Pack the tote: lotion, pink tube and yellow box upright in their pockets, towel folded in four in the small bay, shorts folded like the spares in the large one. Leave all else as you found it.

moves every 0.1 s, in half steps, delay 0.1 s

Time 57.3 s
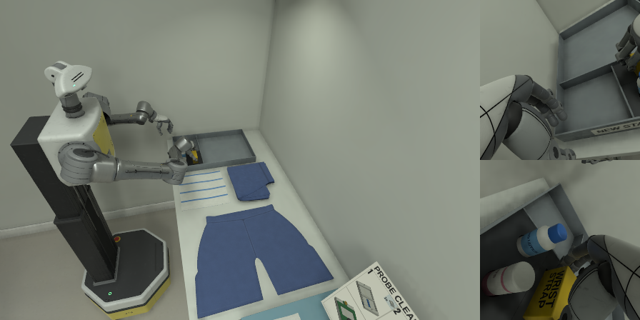C540 R438770581539591513471499596075t511506634i525596636m507597635r489591631e435699466 L386747612500600500421500439041t514478635i525421635m507420635r489419631e280714585

Rt497518499
R499498496t497518499
Rt497518499
Rt497518499
Rt497518499
Rt498509500i500495500m500497500
Rt500501500i500499500m500499500
Rt500499500i500501500m500501500r500501500
hold
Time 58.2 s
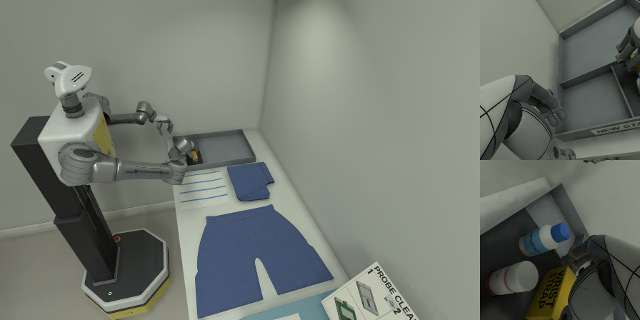C540 R438770580539591513471499596077t511504634i525597635m507597635r489591631e435700466 L386747612500600500421500439041t514478635i525421635m507420635r489419631e280714585

Rt500500501i500501500m500501500r500502500
Rt500499500i500501500m500501500r500502500
Rt499496500i500505500m500505500r500506500
Rt499493499i500507500m500507500r500511500
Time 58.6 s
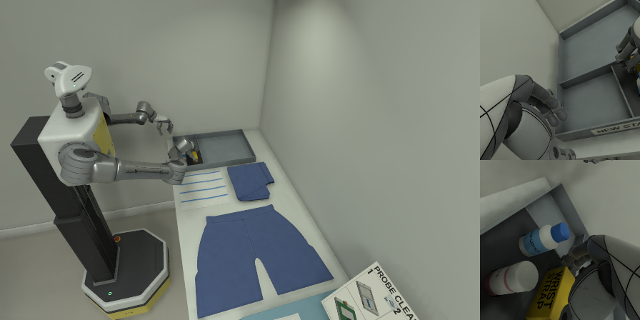C540 R438770580539591513471499596080t511503634i525599635m507599635r489594631e435700466 L386747612500600500421500439041t514478635i525421635m507420635r489419631e280714585

Rt499495500m500505500r500510500
Ri499502500
Rr500502500
hold
hold
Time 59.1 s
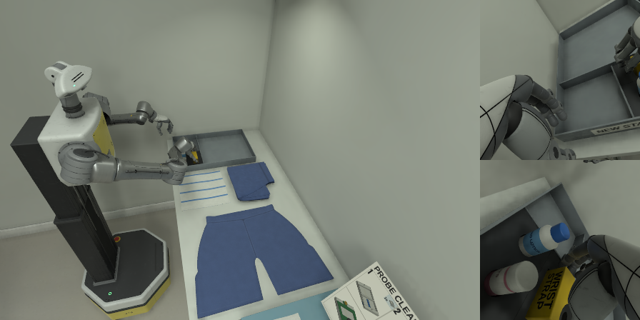C540 R438770580539591513471499596092t510497634i525605635m507605635r489605631e435700466 L386747612500600500421500439041t514478635i525421635m507420635r489419631e280714585

R498484498e507480507 Lt500497500i500502500m500503500r500503500
R495470497e518462509 Lt501494499i499502500m500502500
R495458497e521460504 Lt500498500i500500501r500501500
R497454495e520468500 Li500501500m500501500r500501500
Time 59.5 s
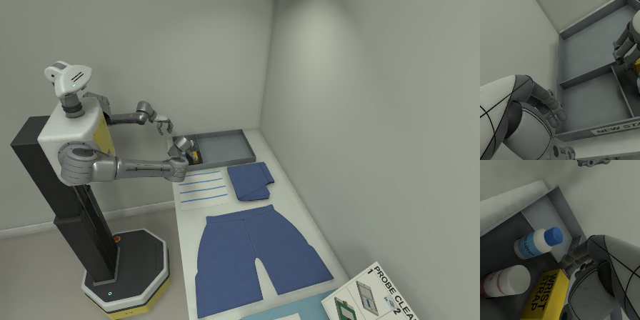C540 R438766580539591513471499596092t510497634i525605635m507605635r489605631e437696466 L386747612500600500421500439035t515474634i525423635m507422635r489422631e280714585

R498446490e524466495 Li500501500
R503442483e526464488
R511448473500504502500e528470478
R519458463501510504500e528482466
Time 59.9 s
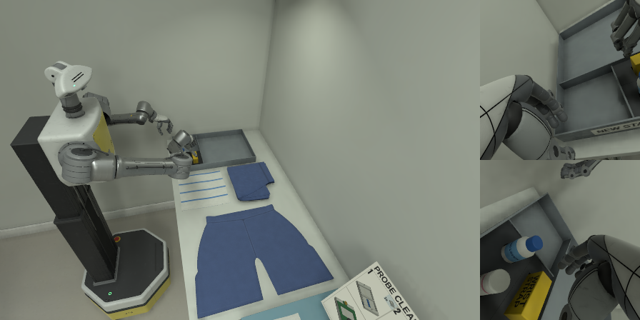C540 R438755578539591513472499596092t510497634i525605635m507605635r489605631e443689464 L386747612500600500421500439036t514475635i525423635m507423635r489423631e280714585

R523472461504518507500e521500463
R523482461506526509500 L501498496
R528492449504530511500 L511498492500502500500
R538496437504532511500 L523496485500504500500
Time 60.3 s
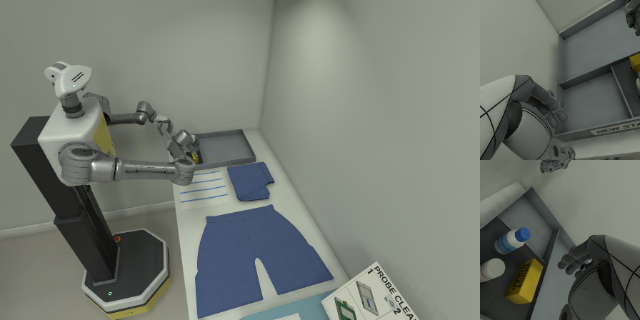C540 R443750570535593510487494599092t510497634i525605635m507605635r489605631e447689456 L387747612500600500421500439036t514475635i525423635m507423635r489423631e280714585

R543500430506532511500 L538494478500506500500
R543502430506532511500 L547494472500506500500
R543502432506530511500 L559496468500506500500
R541500430504530511500 L568496466500508500500
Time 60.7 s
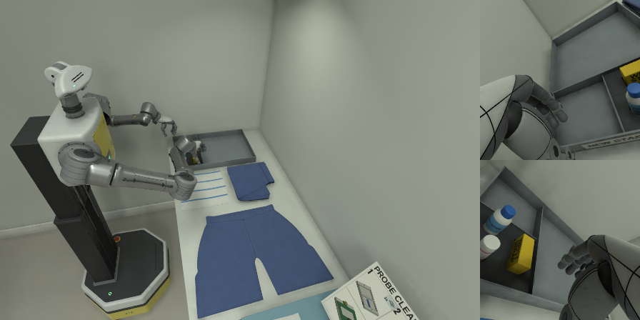C540 R452750555529596507511490599092t510497634i525605635m507605635r489605631e450696441 L395747607500600499418499443036t514475635i525423635m507423635r489423631e287717588

R541498430504532511500 L576496462500510500500
R541498430504532511500 L579496457500512500500
R541500430504532511500 L584496452500512498500
R543500430506532511500 L586498452500512498500
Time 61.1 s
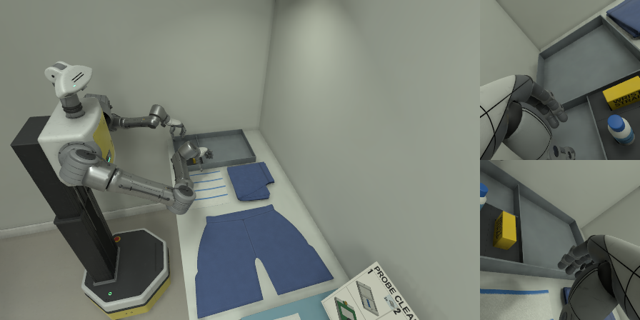C540 R461750541521598505535488593092t510497634i525605635m507605635r489605631e449702427 L412746599499600500414499449036t514475635i525423635m507423635r489423631e304722593

R543500430506532511500 L588496451500512498500
R542500428504532511500 L586496450500512500500
R543500430504530511500 L585498446500512500500
R542500434504530511500 L584502442500512498500
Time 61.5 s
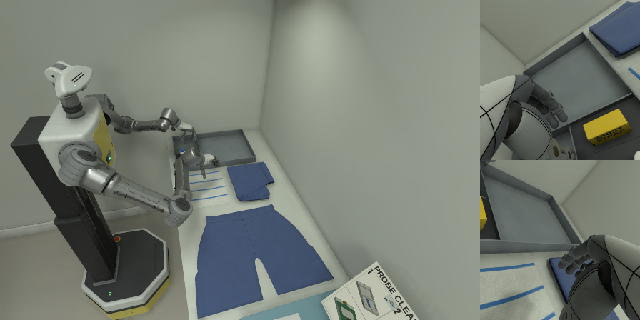C540 R471751526514599505557488582092t510497634i525605635m507605635r489605631e447706414 L431746589499600500410499457036t514475635i525423635m507423635r489423631e325726594

R535504442504532511500 L582508440501510496500
R531510451504532509500e488514474 L575512440501508496500
R537520452504532507500e487512478 L573516438500508498500
R544528448499532506500 L573518438500508498500
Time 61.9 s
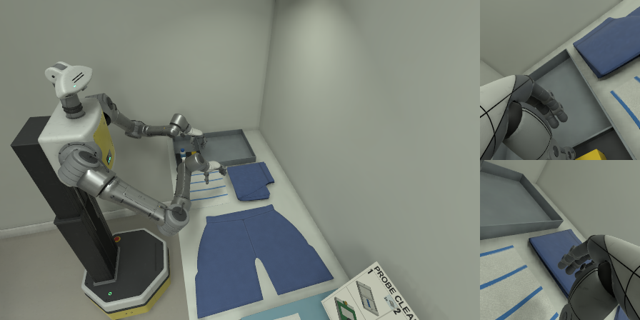C540 R478753514507600507575490566092t510497634i525605635m507605635r489605631e445709406 L449749576500600500407500463036t514475635i525423635m507423635r489423631e344730590

R542534455497530505500 L573520436501508496500
R534538465496528503500 L570524435501510496500
R525536472498524502500 L564528442501508496500
R522532477498522500500 L554532452499508496500
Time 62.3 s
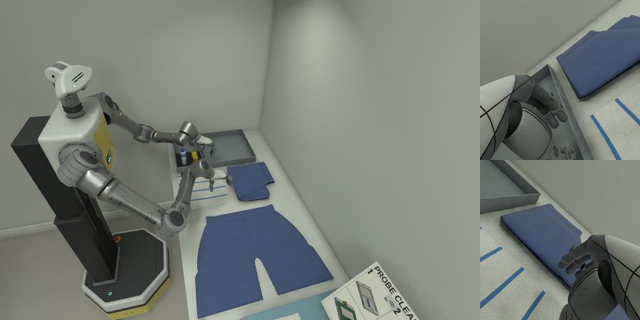C540 R487761505504600504588494548092t510497634i524605635m507605635r489605631e442712404 L465754563501600501405501469036t514475635i525423635m507423635r489423631e359732582

R518528480498520500500 L541538463
R517524482498518502500 L531542473
R513522485498516502500 L523542481
R512518487498514500500 L516538487
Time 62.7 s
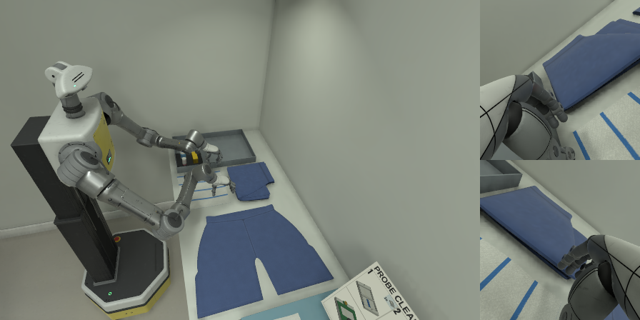C540 R491767501502600503594497535092t510497634i524605635m507605635r489605631e439716405 L474762555502600501404502472036t514475635i525423635m507423635r489423631e366734575

R510512490498510500500 L510532490
R509508492498508500500 L509524492e507502494
R505504495 L504514497
hold
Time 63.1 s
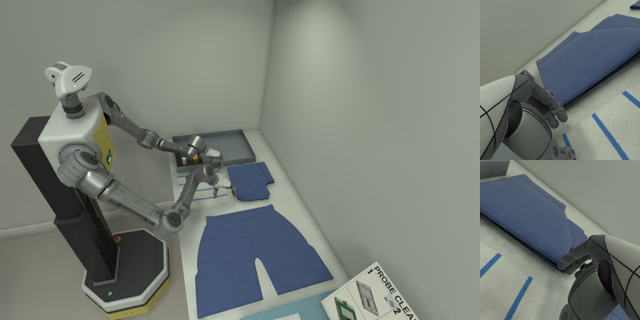C540 R494770499502600501596498528092t510497634i524605635m507605635r489605631e438717407 L477769553502600500404502472036t514475635i525423635m507423635r489423631e368735572

hold
L498498498
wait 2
R498502500t500503500i500497500m500496500r500497500 L498502500502500500500
R498506500502500498500t501506500i500493500m500493500r500493500e502498502 L498508500
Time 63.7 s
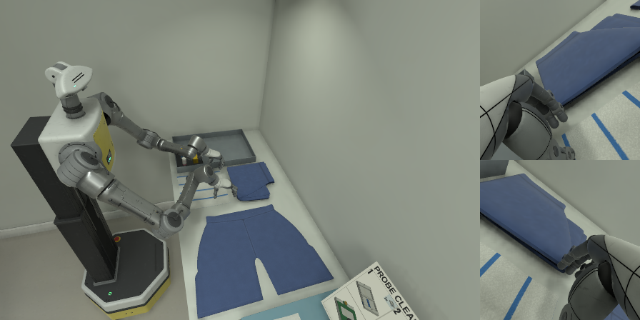C540 R494770499502600501596498528092t510497634i524605635m507605635r489605631e438717407 L477769554503600500404503472036t514475635i525423635m507423635r489423631e368735573

R498510498t501509500i500491500m500490500r500491500 L498512500
R498512498t502510500i500490500m500490500r500490500 L498514500
R498516498t502510500i500490500m500490500r500490500 L498514500
R498516498t502510500i500490500m500490500r500489500 L498516498
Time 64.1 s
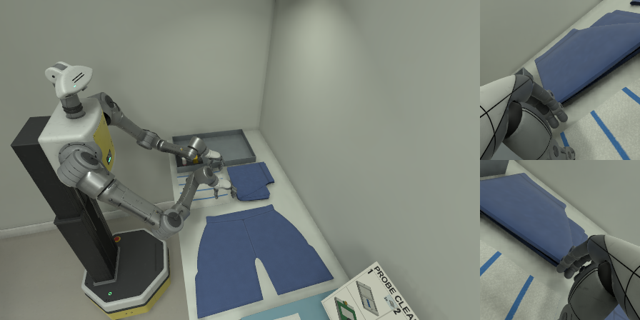C540 R494772499503600502596497528072t511506634i524595636m507594635r489595631e438718407 L477772554502600501404503472036t514475635i525423635m507423635r489423631e367735572

R498516498t502510500i500489500m500489500r500489500 L498516498
R498518498t502510500i500489500m500489500r500489500 L498516498
R498518498t501509500i500495500m500495500r500495500 L500516498
R498516498t500502500i500496500m500496500r500496500 L498514498
